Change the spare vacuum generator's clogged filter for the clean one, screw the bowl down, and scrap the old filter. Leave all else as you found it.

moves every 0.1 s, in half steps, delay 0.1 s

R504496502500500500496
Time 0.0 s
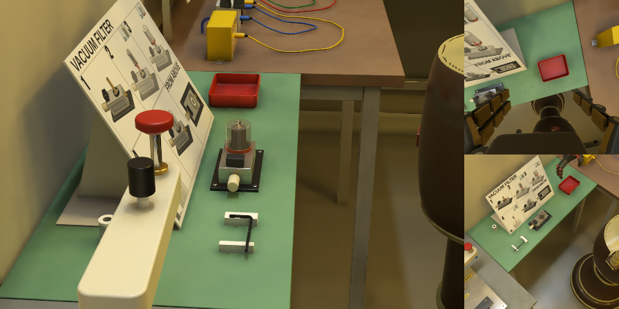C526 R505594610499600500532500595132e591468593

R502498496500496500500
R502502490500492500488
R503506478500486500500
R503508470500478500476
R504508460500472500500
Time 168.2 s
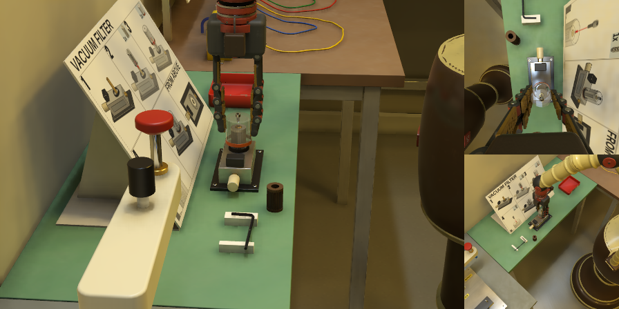C526 R501629546501600499400501509042e571485567

Re488498495
hold
hold
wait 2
R504498502
hold
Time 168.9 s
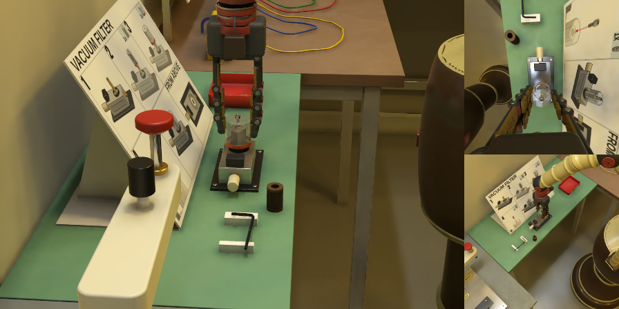C526 R501630546501600499400501509042e570484566

R504500502
hold
R504500500
R502502500
hold
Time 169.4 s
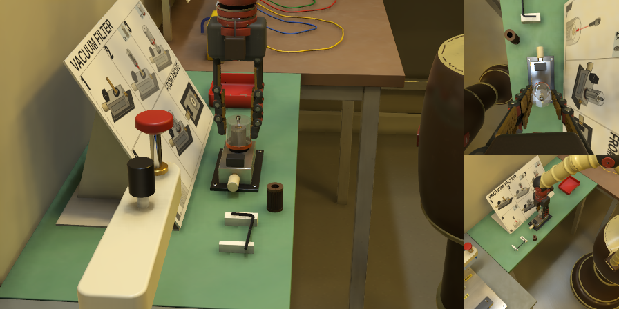C526 R501630546501600499400501509042e570485566

R502502502
R502502502
R504502502
R504500500
R504502500
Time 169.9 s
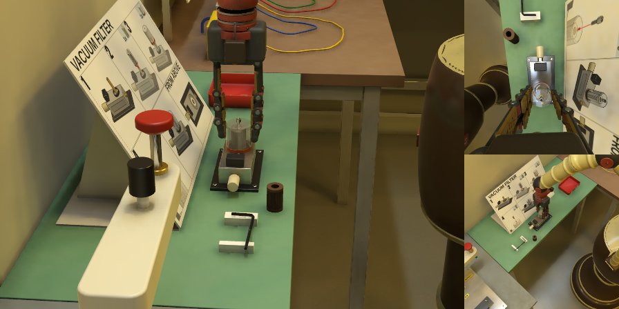C526 R501632546501600499400501509042e569485566

hold
R502502500
hold
hold
hold
R502500502500500500515
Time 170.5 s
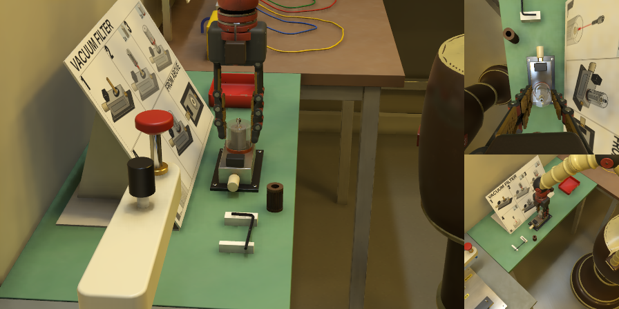C526 R501632546501600499400501509042e569486566

R504500502500500500512
hold
hold
hold
hold
R502496500
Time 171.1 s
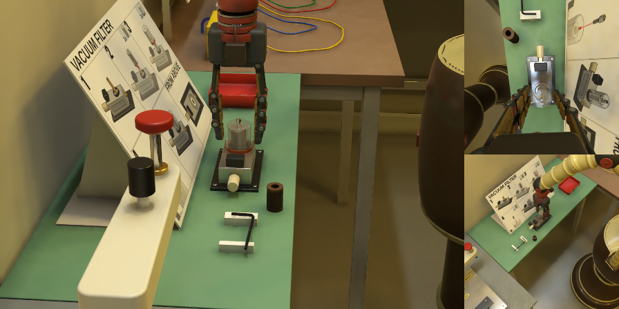C526 R501633546501600499400501509054e569486566

hold
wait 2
R504490502
R504484502
R504476502
R504472500
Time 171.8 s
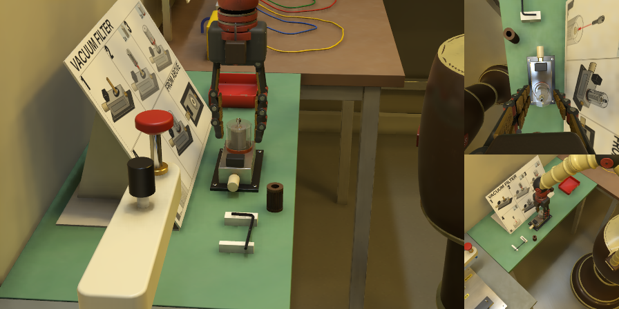C526 R501631546501600499400501509054e570485566

R502464500
R502462500500500500497
R500464494
R501470484500500500488
R497478468
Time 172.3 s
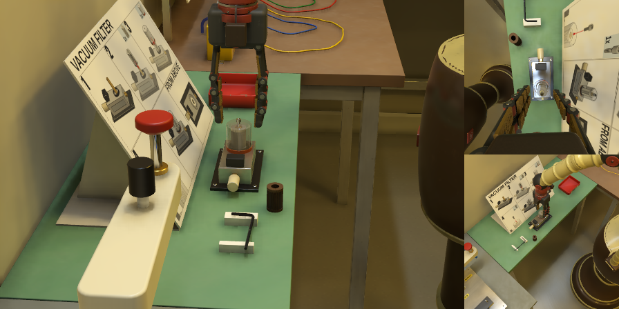C526 R501623545501600499400501509054e574481567

R496490456500500500481
R498498452
R500504454500500500487
R502512460
R502520466498500500489
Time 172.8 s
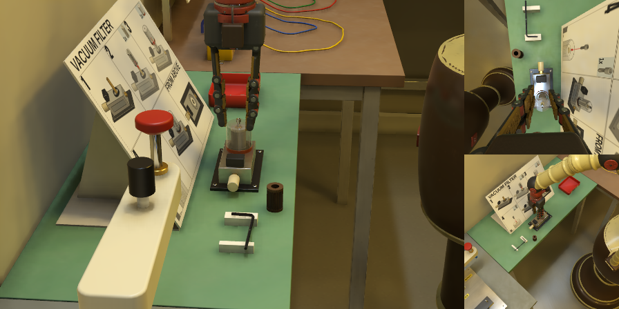C526 R500623534501600500400501509027e572483561

R501522472
R501520478498500500494
R501514484
R500508490
R502504496
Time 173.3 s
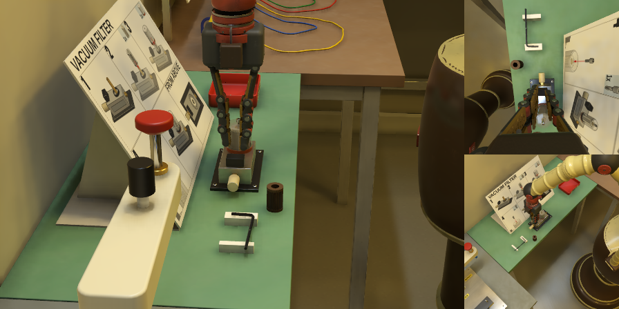C526 R500628528501600499400501509016e569487558

R502498498500500502500
R504496500
hold
hold
R504496492500500504500
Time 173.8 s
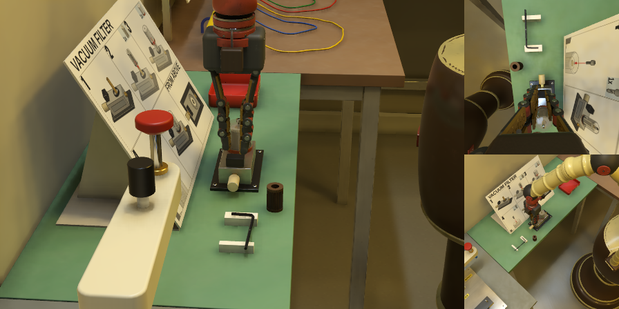C526 R500629528500600499400501509016e569487558

R505494480500500510503
R510492466501500516500
R510490458503500520495
R514490447503500526500
R515490441503500532500
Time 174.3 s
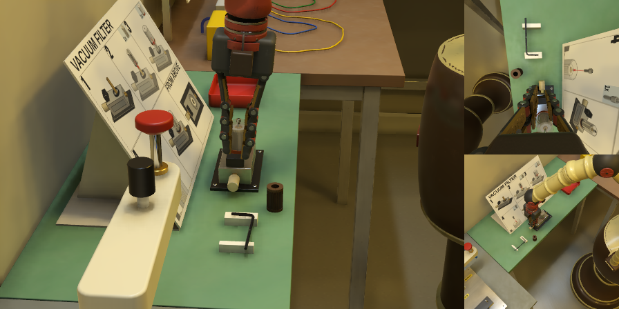C526 R501628520489599501401489509019e576485553

R517496443504502536500
R518502449504502536500
R518506451502500536500
R518506451502500538500
R520508453502500538500
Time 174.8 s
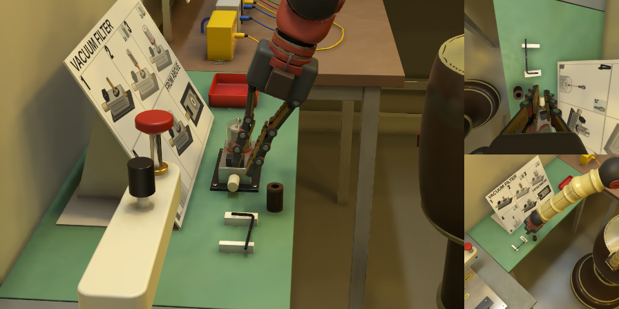C526 R505629506460592504409460508011e587487546

R520508453502500538500
R518512455502500538500
R518516461502500538500
R517524469504500538500
R517528475504500540500e516570453
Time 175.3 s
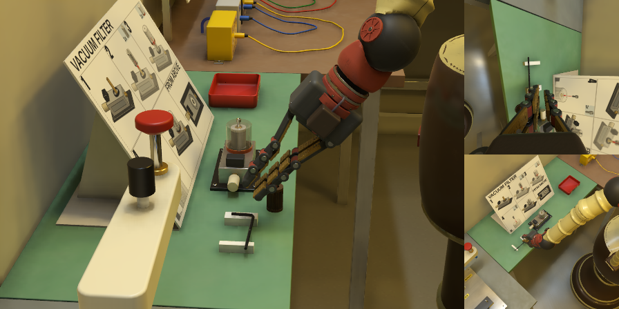C526 R509633495434575506426433507011e597501540

R517532477502500540500
R517532479502500538500
R511524486503502532500
R506520492503500526500
R498516498501500518500
